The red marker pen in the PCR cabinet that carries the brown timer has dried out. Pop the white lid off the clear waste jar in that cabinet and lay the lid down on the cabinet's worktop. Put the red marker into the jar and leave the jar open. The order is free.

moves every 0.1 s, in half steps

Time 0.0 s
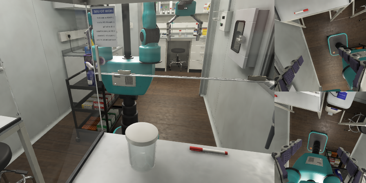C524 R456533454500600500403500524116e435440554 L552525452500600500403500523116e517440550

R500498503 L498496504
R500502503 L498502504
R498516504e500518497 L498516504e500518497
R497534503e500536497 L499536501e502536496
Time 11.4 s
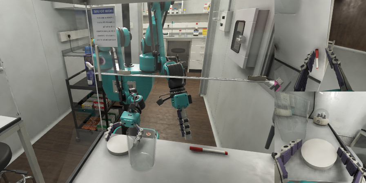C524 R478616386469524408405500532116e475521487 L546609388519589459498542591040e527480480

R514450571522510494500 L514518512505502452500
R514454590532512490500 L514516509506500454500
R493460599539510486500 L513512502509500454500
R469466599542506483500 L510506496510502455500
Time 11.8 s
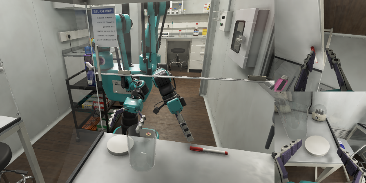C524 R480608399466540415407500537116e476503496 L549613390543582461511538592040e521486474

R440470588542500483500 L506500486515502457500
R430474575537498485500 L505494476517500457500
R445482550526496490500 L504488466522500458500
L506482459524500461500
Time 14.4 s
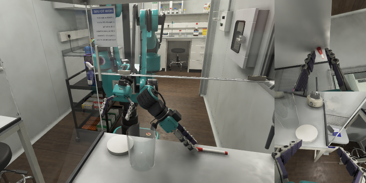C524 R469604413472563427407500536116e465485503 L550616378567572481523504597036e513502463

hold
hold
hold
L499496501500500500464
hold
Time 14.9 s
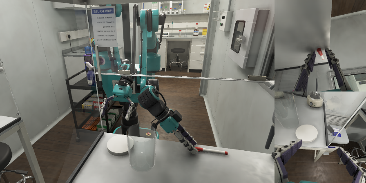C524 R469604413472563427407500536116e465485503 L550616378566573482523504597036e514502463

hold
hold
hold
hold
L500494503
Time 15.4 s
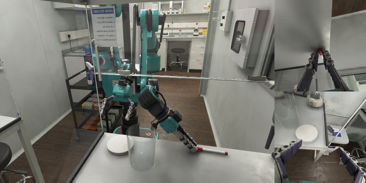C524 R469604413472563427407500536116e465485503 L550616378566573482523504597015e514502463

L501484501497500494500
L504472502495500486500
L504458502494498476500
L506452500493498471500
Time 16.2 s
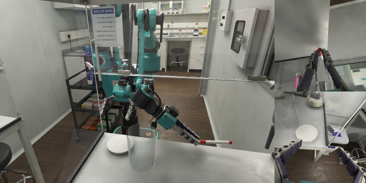C524 R469604413472563427407500536116e465485503 L552608378577561479523504597015e511502464

hold
L487504504490506509500
L477510505478514520500
L470512509471518527500
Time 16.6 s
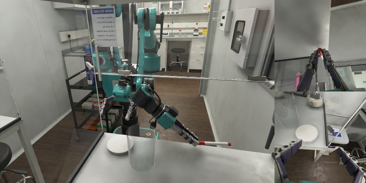C524 R469604413472563427407500536116e465485503 L550610378573563474526510596015e511500465

L468506510468520530500
L466502510469520531500
L466498510469520531500
L466494510470518533500
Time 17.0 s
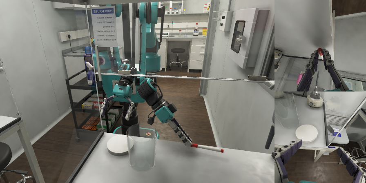C524 R469604413472563427407500536116e465485503 L544611380557568453533533588015e513493469

L467488508472518534500
L467480508473518536500
L467474508476520536500
L468466510477520537500
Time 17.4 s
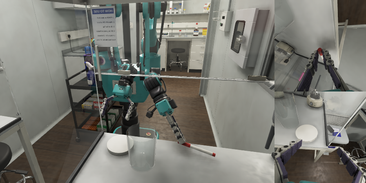C524 R469604413472563427407500536116e465485503 L539609381536568437533554577015e517487473

L469460507478520539500
L469450507478518539500
L469444507480518540500
L469440507483518540500
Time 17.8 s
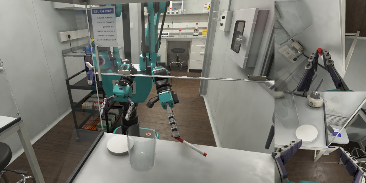C524 R469604413472563427407500536116e465485503 L533602382513566426526570566015e523481478

L471438507483520540500
L469438507483520540500
L469438507481520542500
L467438508481520542500
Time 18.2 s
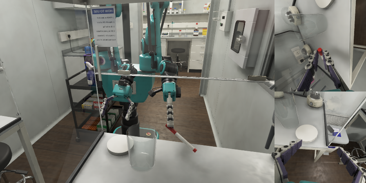C524 R469604413472563427407500536116e465485503 L528592383489558420514581557015e528476484

L469438507483520540500
L467438508483520540500
L466438510484520542500
L466436510483520543500
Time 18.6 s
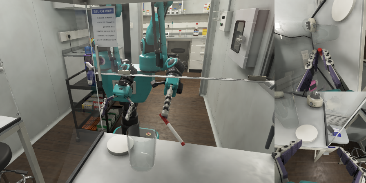C524 R469604413472563427407500536116e465485503 L523583384470547417501587549015e532474487

L464438508485520543500
L466442507487518545500
L464448506490516545500
L463456504495514545500
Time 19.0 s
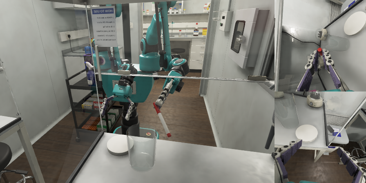C524 R469604413472563427407500536116e465485503 L518573385451530418482589543015e536476486

L463466501501512545500
L465478500509510546500
L468488497514506542500
L478494496512504527500
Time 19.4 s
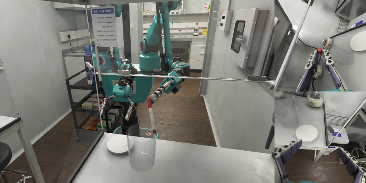C524 R469604413472563427407500536116e465485503 L511568385439515422459578548015e537479482

L489496500507502513500
hold
L498496504
hold
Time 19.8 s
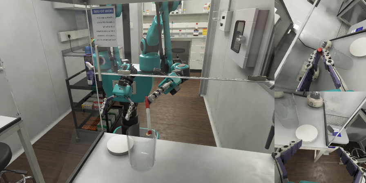C524 R469604413472563427407500536116e465485503 L510568385437514423455574550015e537480482

hold
hold
L490502495509498510500
L485510489520494519500
L481516482529492525500
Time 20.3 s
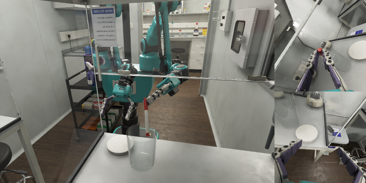C524 R469604413472563427407500536116e465485503 L509569384437515423451569553015e536481481

L482520481530490524500
L484522479533488521500
L488524478535486520500
L490526477535484517500
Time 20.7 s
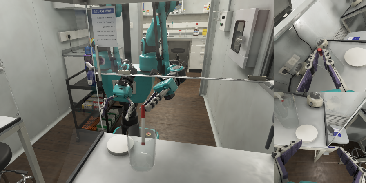C524 R469604413472563427407500536116e465485503 L506574379441523423437547562015e533481479

L490526474535484517500
L490526474535484514500
L493526474535482514500
L493528474535482514500
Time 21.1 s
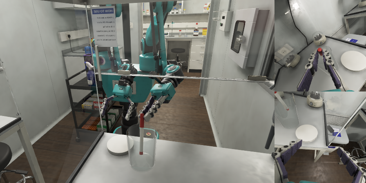C524 R469604413472563427407500536116e465485503 L504579375445532423428529563015e530481479

L493528474535482514500
L493528474535484514500
L494526476533484513500
L497522479529486511500
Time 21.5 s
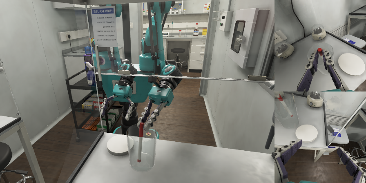C524 R469604413472563427407500536116e465485503 L503584370449544426420509560015e528482478

L496514484522488507500
L496508493514494503500
L496500498507496502514
L499498501501500501512
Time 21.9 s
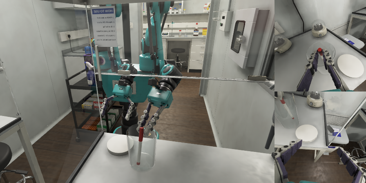C524 R469604413472563427407500536116e465485503 L503587367452550428417500556021e527482477

hold
hold
L500492503499500501500
L500478506490498507500
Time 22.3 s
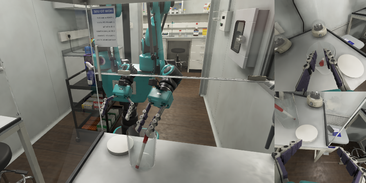C524 R469604413472563427407500536116e465485503 L503587367451550428417500556027e527483477

L501460513481498515500
L509448530475496520500
L519448550477498519510
L531468578488500511500
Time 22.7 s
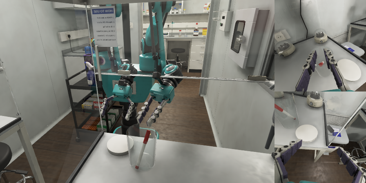C524 R469604413472563427407500536116e465485503 L505579373448534422416498555030e529481479

L538492598501502499533
L542508611515504489500
L540512612521504484519
L539510608523504481500
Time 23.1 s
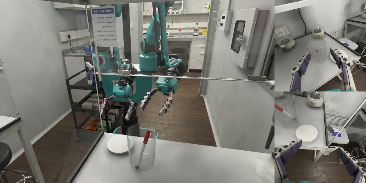C524 R469604413472563427407500536116e465485503 L513580391449543425417499556070e533475486

L534508596521504481500
L521506565515502486500
L510502532
hold
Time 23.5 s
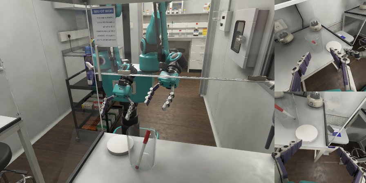C524 R469604414472563427407500536116e465485503 L517582402452552430418500557070e534470494

hold
hold
hold
hold
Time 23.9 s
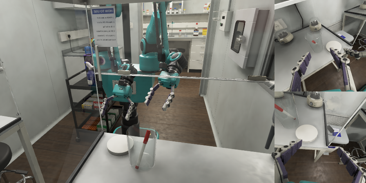C524 R469604413472563427407500536116e465485503 L517582402452552430418500557070e534470494

hold
hold
hold
hold
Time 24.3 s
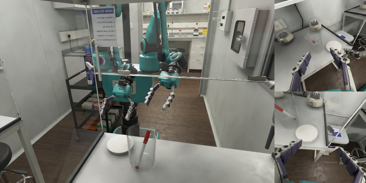C524 R469604413472563427407500536116e465485503 L517582402452552430418500557070e534470494

hold
hold
hold
hold
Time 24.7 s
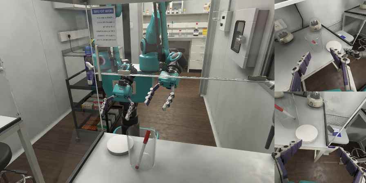C524 R469604413472563427407500536116e465485503 L517582402452552430418500557070e534470494

done
